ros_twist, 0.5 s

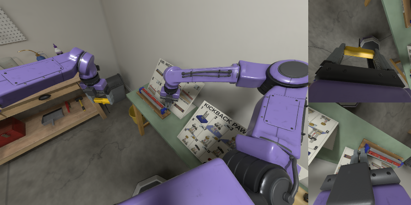R 463 -238 203, 0 0 -100, 56 83 0, 8. L 549 95 286, 0 1 -100, -43 -90 -1, 83. Base. Camera 127 -26 689, 61 -22 -76, -35 -94 0

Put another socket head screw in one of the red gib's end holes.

right_twist: {linear: {x: 0.000, y: -0.002, z: 0.001}, angular: {x: 0.00, y: 0.00, z: 0.00}}
right_gripper: {position: 0.000}
left_twist: {linear: {x: 0.000, y: -0.002, z: -0.001}, angular: {x: 0.00, y: 0.00, z: 0.00}}
left_gripper: {position: 0.073}
cmd_vel: {linear: {x: 0.041, y: 0.001}, angular: {z: 0.057}}
